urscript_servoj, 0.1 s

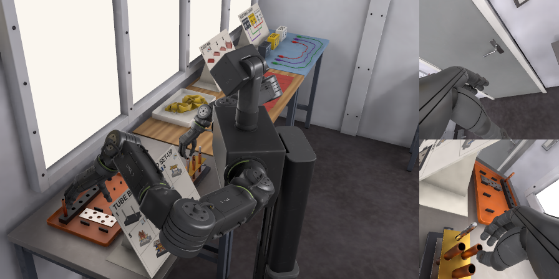R joints 91 136 -126 113 120 -38 -76, 176 -488 984, 2 2 -100, 90 44 3, 15, tips 12 26 104, 20 53 105, 5 53 106, -8 34 55, -18 33 50. L joints 118 52 -96 119 79 -81 68, 493 165 1297, 0 0 -100, -100 0 0, 81, tips 13 10 103, 18 -89 104, 3 -90 105, -11 -90 102, -24 -88 86. Torso joints 877. Base. Camera 322 1103 2071, -13 -84 -53, -99 12 4
servoj([1.5852, 2.3701, -2.1908, 1.9691, 2.0923, -0.6663, -1.3219]) # right
rq_move(208) # right
set_thumb([0.012, 0.026, 0.104]) # right
set_index([0.020, 0.053, 0.105]) # right
set_middle([0.005, 0.053, 0.106]) # right
set_ring([-0.008, 0.034, 0.055]) # right
set_little([-0.018, 0.033, 0.050]) # right
servoj([2.0604, 0.9076, -1.6792, 2.0753, 1.3739, -1.4168, 1.1882]) # left
rq_move(0) # left
set_thumb([0.013, 0.010, 0.103]) # left
set_index([0.018, -0.089, 0.104]) # left
set_middle([0.003, -0.090, 0.105]) # left
set_ring([-0.011, -0.090, 0.102]) # left
set_little([-0.024, -0.088, 0.086]) # left
set_torso([0.877])
set_base([0.000, 0.000, 0.0000])

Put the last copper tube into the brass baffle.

servoj([1.5158, 2.2767, -2.0444, 1.9675, 2.0866, -0.6796, -1.1666]) # right
rq_move(207) # right
set_middle([0.005, 0.054, 0.105]) # right
set_ring([-0.008, 0.034, 0.056]) # right
set_little([-0.017, 0.033, 0.050]) # right
servoj([2.0598, 0.9056, -1.6795, 2.0730, 1.3738, -1.4164, 1.1879]) # left
